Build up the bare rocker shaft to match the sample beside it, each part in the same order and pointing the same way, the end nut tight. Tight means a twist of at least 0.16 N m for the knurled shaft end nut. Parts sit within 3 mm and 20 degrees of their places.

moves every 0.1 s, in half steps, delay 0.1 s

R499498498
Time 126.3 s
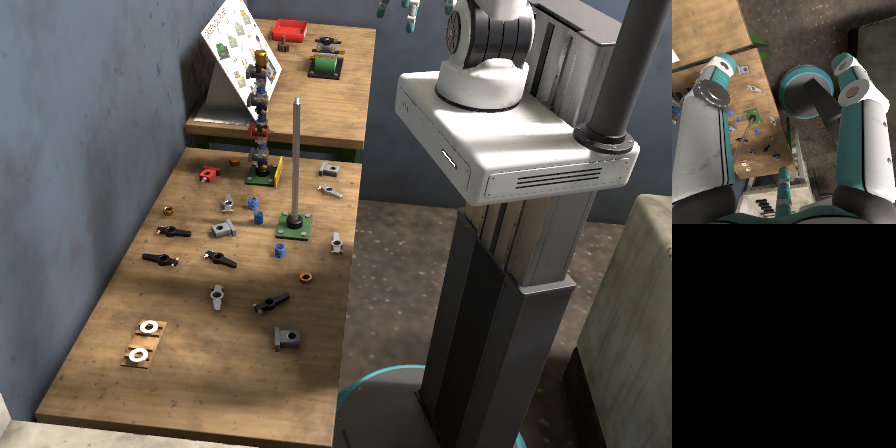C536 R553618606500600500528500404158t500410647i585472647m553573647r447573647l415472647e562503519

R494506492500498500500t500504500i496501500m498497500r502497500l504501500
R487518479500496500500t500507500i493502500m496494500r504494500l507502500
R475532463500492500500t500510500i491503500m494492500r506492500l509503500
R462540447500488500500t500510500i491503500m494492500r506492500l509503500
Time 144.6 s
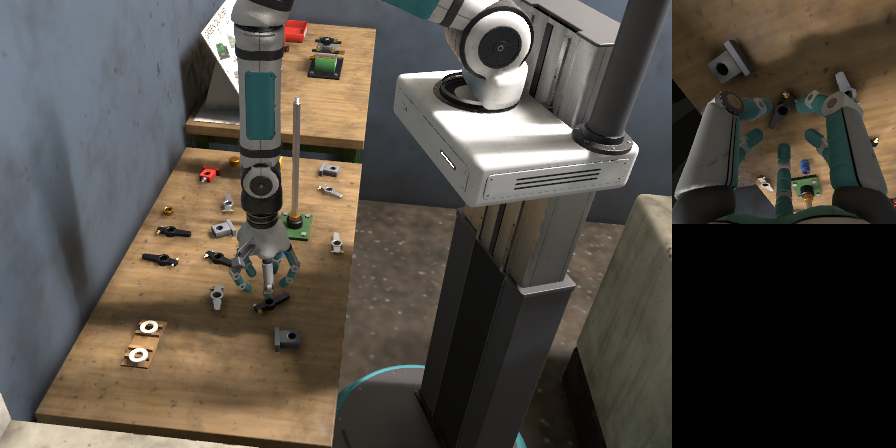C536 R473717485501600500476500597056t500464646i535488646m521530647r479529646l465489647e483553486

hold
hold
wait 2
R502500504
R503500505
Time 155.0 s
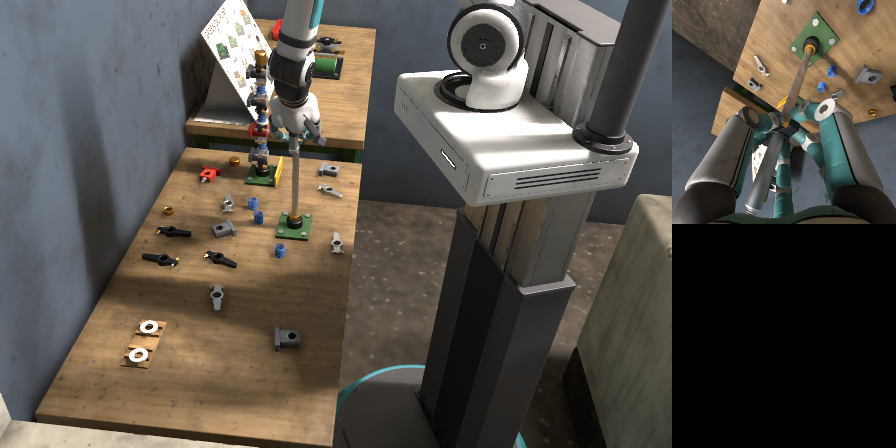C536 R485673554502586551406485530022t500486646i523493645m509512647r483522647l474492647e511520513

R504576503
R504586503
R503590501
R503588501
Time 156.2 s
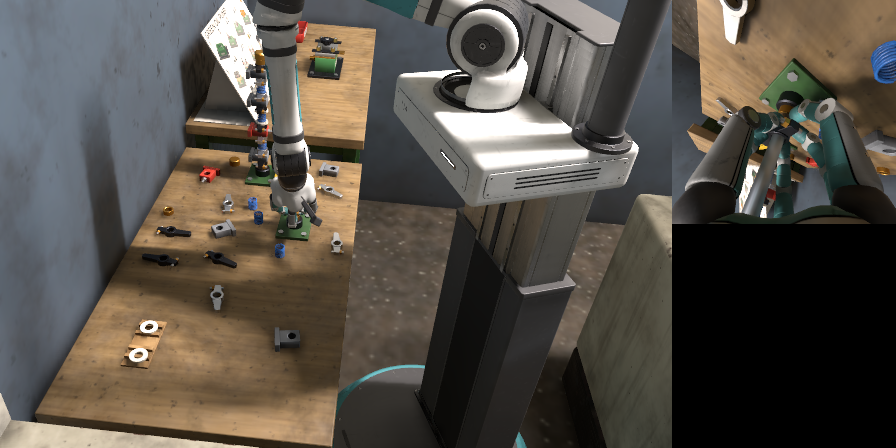C536 R485722554502586551406484530022t500485646i523493644m510512647r484522647l475491647e483566522

Rt500499500i501500500m501500500r501500500l500501500
Rr500501500l499500500
R502500499t500499500m501500500
Rt500499500i501499500m500501500r499500500l499499500
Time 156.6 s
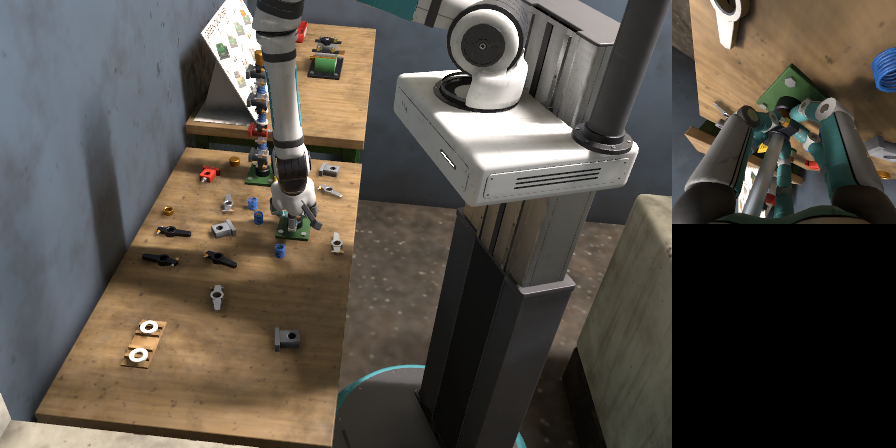C536 R485724554502586551406484530025t500484646i524492644m511513647r483524647l473491647e483568523

Rt500498499i502499500m500502499r499501499l498499499
Rt500493500i507498501m503506499r497504500l495498500
Rt500486500i513496502m507511500r495507500l492498500
Rt500485500i515495501m508512500r494509500l490497500
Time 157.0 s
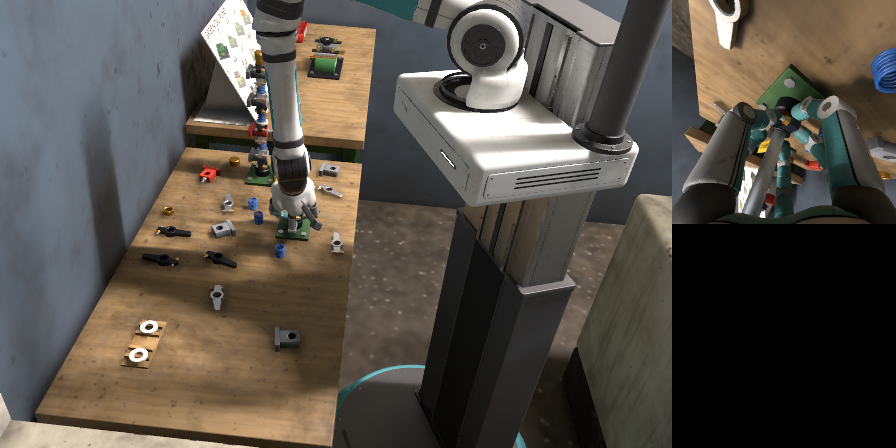C536 R485724554502586551406484530033t500479646i528491645m513517646r481526647l470490647e483568522

R502496499t500488500i513496501m507511500r494508500l491497500
R502488495i507498501r497504500l495498500
R501478488i502499501
R501466479i499500500r500499500l501500500
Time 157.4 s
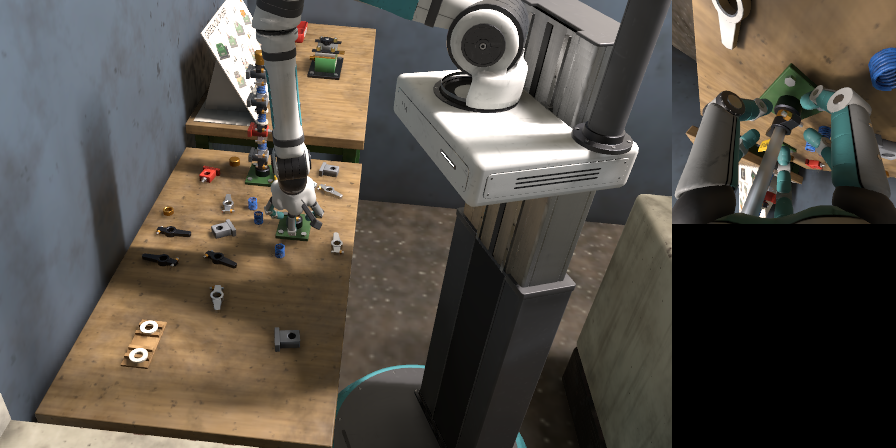C536 R485722553502586551406484530059t500464646i542487647m521529646r476534647l461487647e483567522

R501458466497498499500t500495500i502499500m503504500r498502500l497499500
R499458445491498496500t500493500i504499500m504505500r497504500l495499500
R501464428485496492500r498503500l496499500
R501478423478494487500i501500500m502503500r500501500l499500500
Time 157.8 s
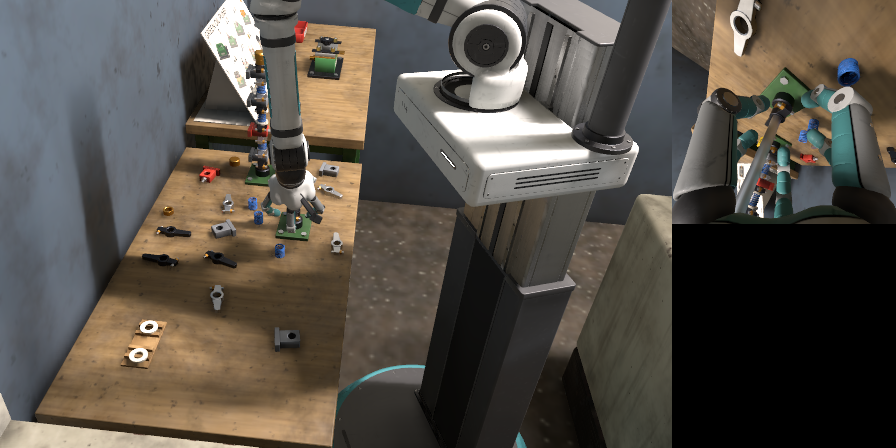C536 R485714543503588547405488529068t500459646i544486647m524533647r474536647l458486647e484558515

R502490425471494483500i499500500r501499500l502501500
R500496428470494484500i498500500r501498500
R499498440474494489500i497501500
R500500451478496491500
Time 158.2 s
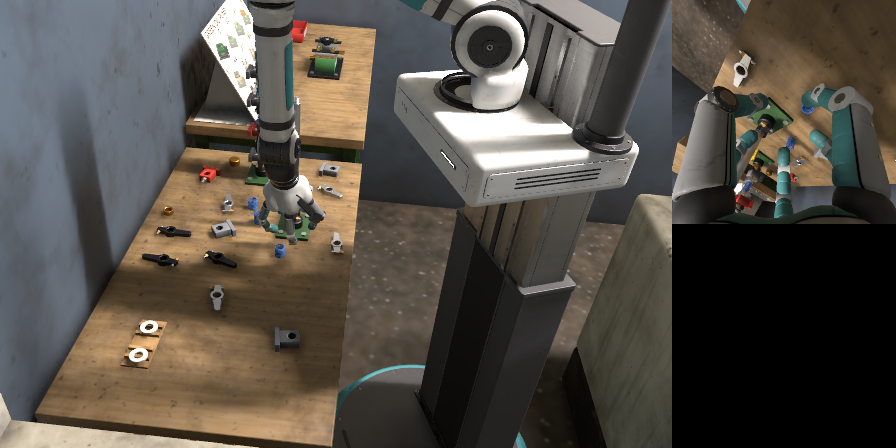C536 R485712527511595530403503525070t500457646i544486647m525535647r474535647l459487647e485551508

R502504456481496489500i498501500
R501504457481494489500
R501502457481494489500i499500500
R503502453482496491500
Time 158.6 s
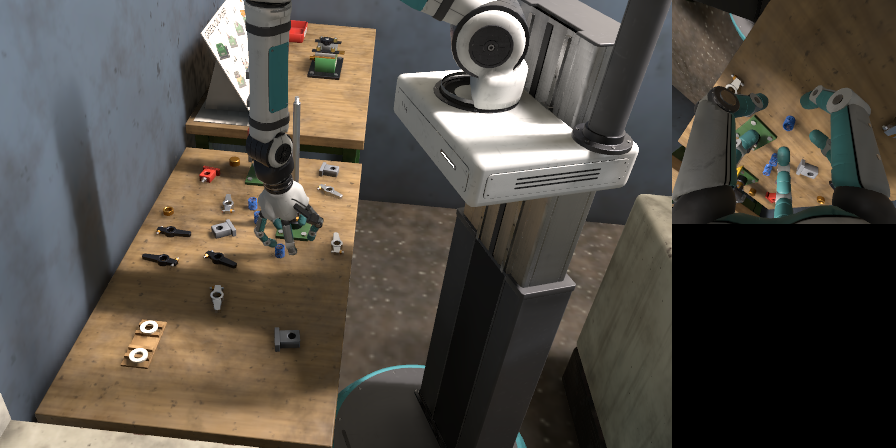C536 R485713516517597517403514520070t500457646i542487647m525535647r474535647l459487647e485551505

R505502448482494491500
R505500448481494489500
R504500446481494489500
R501504428486490494500
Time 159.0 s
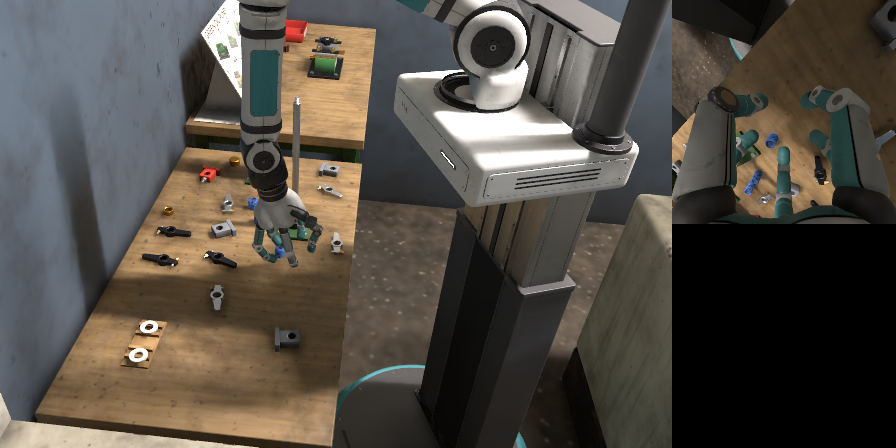C536 R486713505524597506404523514070t500457646i541487647m525535647r474535647l459487647e484551501

R500506403490486498500
R501508387496484509500
R504512384499482521500
R507512394497482526500
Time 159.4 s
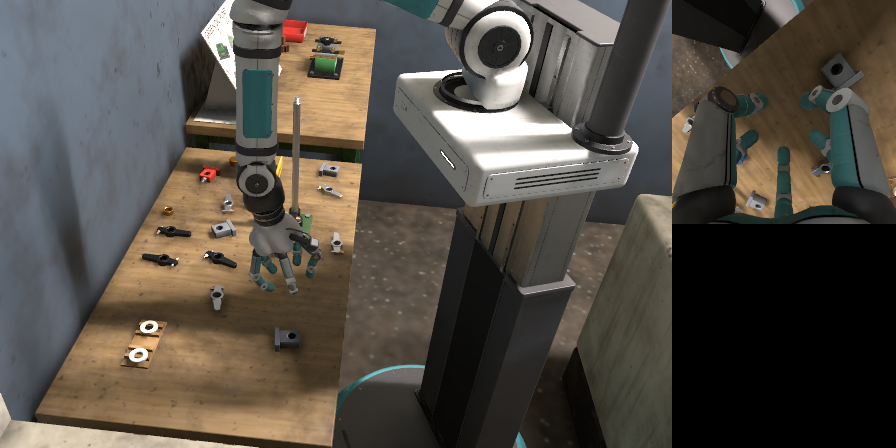C536 R485715483521598503402521502070t500457646i541486647m525535647r474535647l459487647e484552486

R507512407494484528500
R505508430494488523500
R503506453495492516500
R501502475496496511500
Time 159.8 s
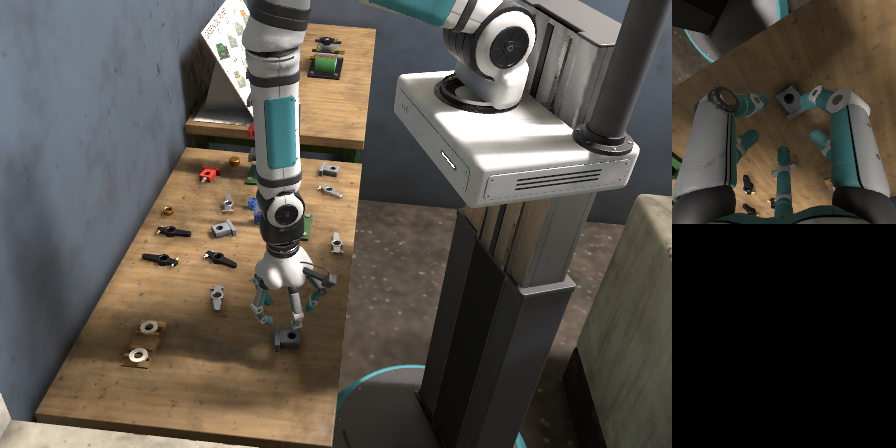C536 R486717464504600502400504491070t500457646i541486647m525535647r474535647l459487647e488553467

R501500488
hold
R500498500498500501500
hold
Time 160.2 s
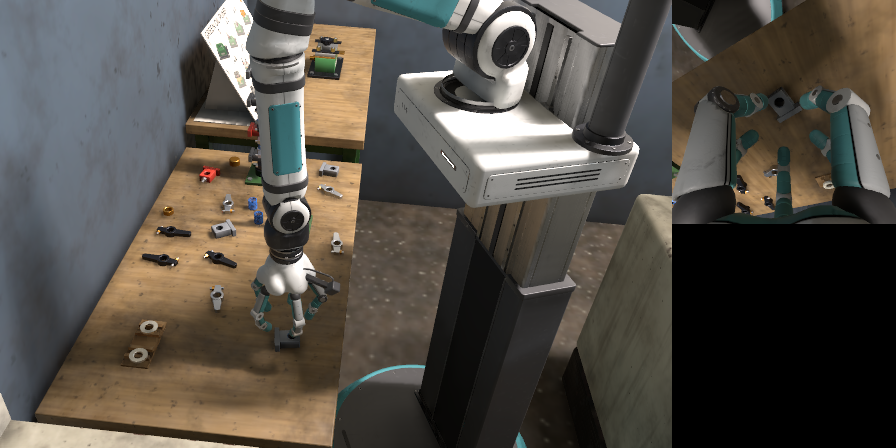C536 R486718462500600501401500490070t500457646i541486647m525535647r474535647l459487647e489553463

hold
hold
hold
R502498504
R501498506
